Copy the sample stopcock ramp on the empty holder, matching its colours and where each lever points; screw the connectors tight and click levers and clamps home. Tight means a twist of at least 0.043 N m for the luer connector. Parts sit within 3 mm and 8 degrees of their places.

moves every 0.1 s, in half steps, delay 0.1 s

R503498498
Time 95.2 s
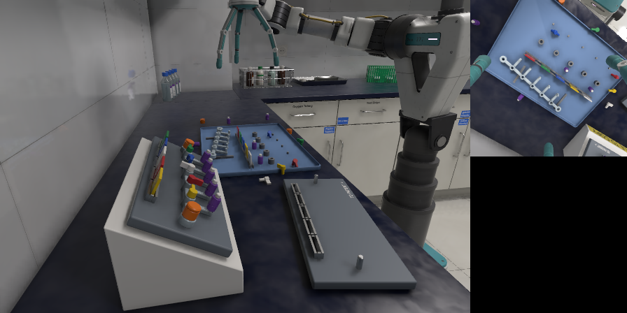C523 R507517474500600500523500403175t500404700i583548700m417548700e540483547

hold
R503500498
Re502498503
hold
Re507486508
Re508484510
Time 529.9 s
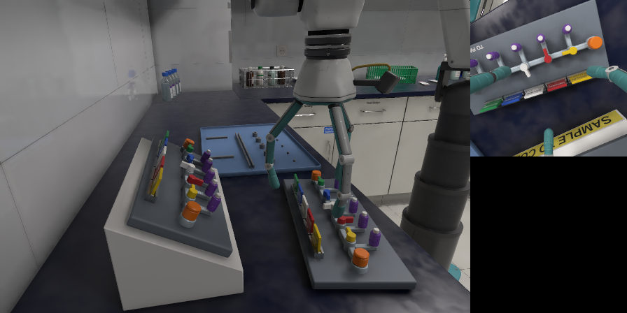C523 R535558355503600501422503438113t500438700i555532700m445532700e527469442

R537496525504526495500t500511500i490494500m510494500
R537498525504524495500t500512500i490494500m510494500
R538500527503524496500t500512500i490494500m510494500
R537502525503524496500t500512500i490494500m510494500
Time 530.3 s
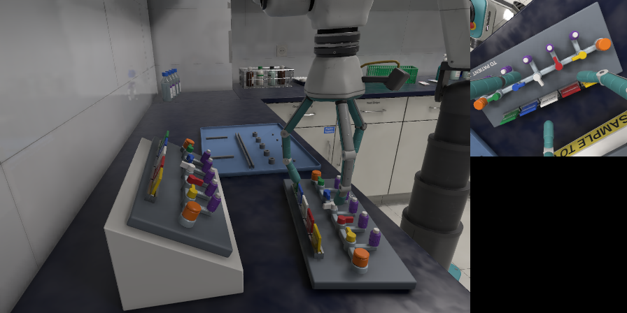C523 R540557359506600502414506449083t500453700i542524700m458524700e526470444

R531510519503520496500t500512500i490494500m510494500
R524514514503516498500t500512500i489494500m511494500
R516514507t500512500i489494500m511494500
Rt500513500i489494500m511494500
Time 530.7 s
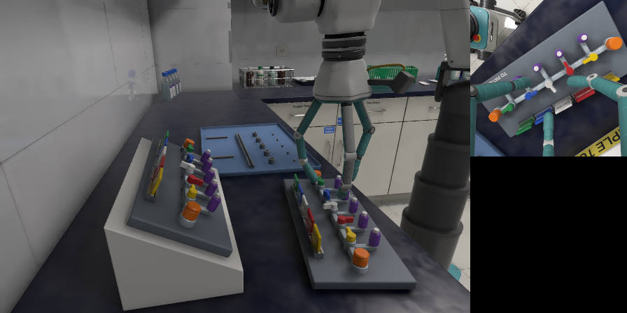C523 R544559361507600503410508458051t500470700i528517700m471517700e526471446

Rt500513500i489493500m511494500
Rt500506500i491494500m510494500
R503498501t500504500i495497500m505497500
Rt500504499i496498499m504498499
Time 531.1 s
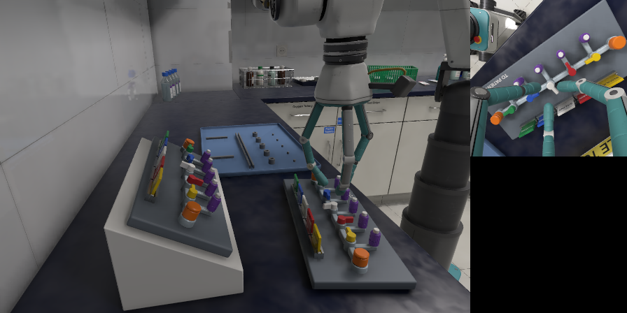C523 R544560361507600503409508458025t500481700i517509700m484510700e526471446

Rt500501500i499500500m501499500
hold
hold
R503514501
R503530501
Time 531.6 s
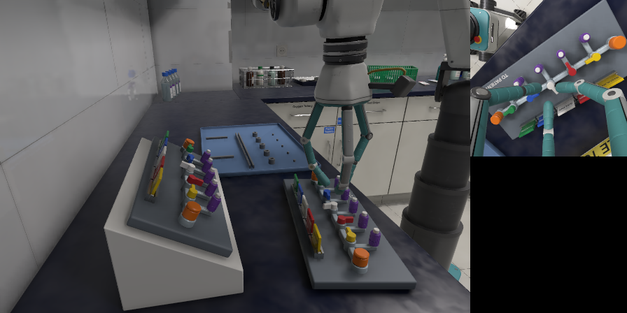C523 R544560361507600503409508458023t500482700i516509700m485509700e526471446

R503542501
R504544500
R503540498
R504536500
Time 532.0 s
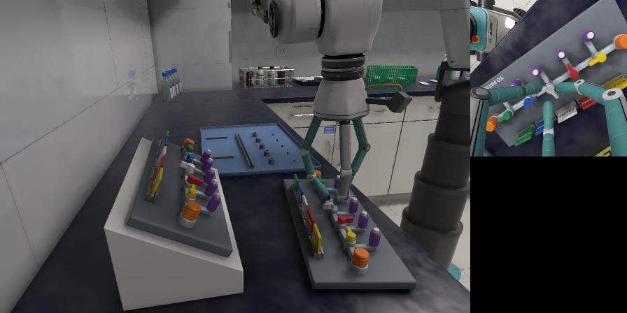C523 R544567362507600503409508458023t500482700i516509700m485509700e526474445

R503524501
Rt500503500i497498500m503498500
Rt500506500i495497500m505497500
Ri495497500
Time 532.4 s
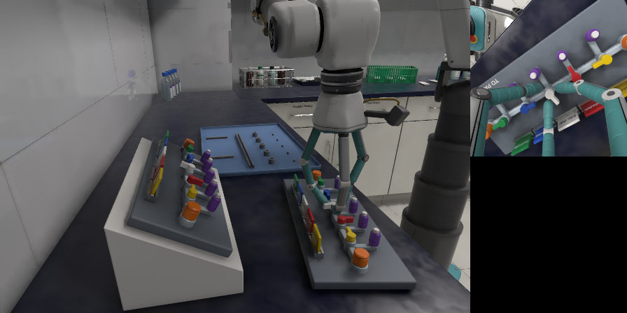C523 R545570362507600503409508458017t500485700i513508700m487507700e527476445

Rt500505499i494496498m507496498
Rt500512495i484491493m516491493
R504494500t500501500i499499500m501500500
R504490500t500499501
